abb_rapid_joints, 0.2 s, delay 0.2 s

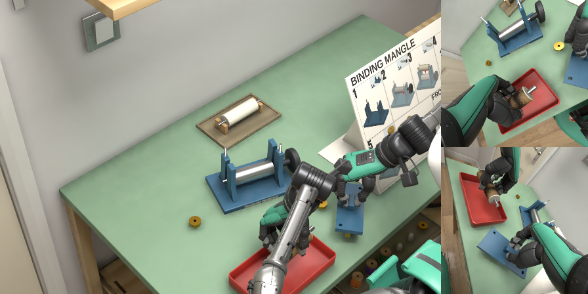R joints 109 43 -83 139 -113 74 -119, 376 10 900, 0 0 -100, 76 65 0, 9, tips 17 32 125, 23 56 126, 6 55 124, -10 43 56, -22 42 51. L joints 133 73 -102 139 91 -89 65, 372 198 906, -36 5 -93, -93 0 36, 27, tips 15 -25 124, 21 -67 125, 4 -68 125, -13 -68 121, -28 -65 109. Torso joints 144. Base. Camera -108 850 1967, 52 -49 -70, -68 -74 1
T_ROB_R: MoveAbsJ [109.1,42.5,-83.5,139.4,-112.6,74.2,-119.4], vmax, fine, tool0;
T_ROB_R: g_MoveTo 8.8;
T_ROB_R: Set_thumb [17.4,31.7,125.3];
T_ROB_R: Set_index [23.2,55.6,126.1];
T_ROB_R: Set_middle [6.3,55.2,123.5];
T_ROB_R: Set_ring [-10.3,42.9,55.6];
T_ROB_R: Set_little [-21.9,41.9,50.8];
T_ROB_L: MoveAbsJ [133.4,72.6,-102.2,139.5,91.3,-89.1,64.6], vmax, fine, tool0;
T_ROB_L: g_MoveTo 27.2;
T_ROB_L: Set_thumb [15.3,-25.2,123.9];
T_ROB_L: Set_index [20.7,-67.4,125.3];
T_ROB_L: Set_middle [3.8,-67.5,125.3];
T_ROB_L: Set_ring [-12.5,-68.2,121.4];
T_ROB_L: Set_little [-27.6,-64.8,109.1];
Set_torso [143.9];
Set_base [0.0,0.0,0.0];

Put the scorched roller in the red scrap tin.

T_ROB_R: MoveAbsJ [109.3,42.5,-83.3,139.4,-112.3,74.4,-119.4], vmax, fine, tool0;
T_ROB_R: g_MoveTo 0.0;
T_ROB_R: Set_thumb [19.8,51.7,118.4];
T_ROB_R: Set_index [20.7,41.2,120.1];
T_ROB_R: Set_middle [5.8,50.0,121.0];
T_ROB_R: Set_ring [-10.6,42.8,55.7];
T_ROB_R: Set_little [-21.3,41.3,51.2];
T_ROB_L: MoveAbsJ [132.3,73.8,-107.3,141.7,86.0,-85.8,65.8], vmax, fine, tool0;
T_ROB_L: g_MoveTo 12.7;
T_ROB_L: Set_thumb [15.2,-57.2,111.9];
T_ROB_L: Set_index [20.1,-49.9,119.3];
T_ROB_L: Set_middle [4.7,-57.5,121.9];
T_ROB_L: Set_ring [-11.7,-63.6,119.8];
T_ROB_L: Set_little [-27.5,-64.3,108.9];
Set_base [0.1,0.0,0.0];
